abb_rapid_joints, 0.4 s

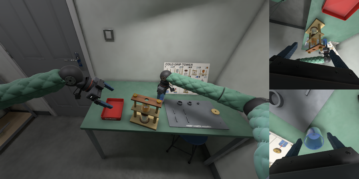R joints 60 53 -69 101 71 -89 6, 768 -318 70, 0 0 -100, -64 76 0, 86. L joints 73 57 -72 136 90 -58 -19, 559 70 304, 9 -65 -75, 99 -3 15, 109. Torso joints 681. Base. Camera 148 -11 690, 76 -9 -64, -12 -99 0
T_ROB_R: MoveAbsJ [59.8,52.5,-69.5,101.4,71.3,-88.9,5.6], vmax, fine, tool0;
T_ROB_R: g_MoveTo 86.3;
T_ROB_L: MoveAbsJ [73.4,57.3,-72.1,135.9,89.9,-57.8,-18.8], vmax, fine, tool0;
T_ROB_L: g_MoveTo 109.2;
Set_torso [680.6];
Set_base [0.0,0.0,0.0];

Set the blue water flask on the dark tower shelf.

T_ROB_R: MoveAbsJ [59.6,52.5,-69.4,101.2,71.2,-88.8,5.4], vmax, fine, tool0;
T_ROB_R: g_MoveTo 81.3;
